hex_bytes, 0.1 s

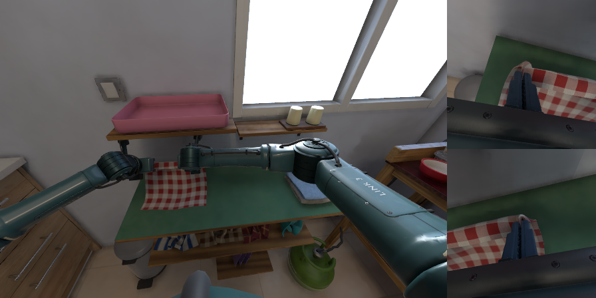R -108 404 481, -9 68 73, 99 0 13, 3. L -301 405 454, -10 67 73, 99 -1 14, 2. Base. Head -8 35. Camera 547, 0 57 82, 100 0 0

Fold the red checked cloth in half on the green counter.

7B77FF83F7FE7AE7FEF5A7C47EF84E8077B5807FF9800800800800800
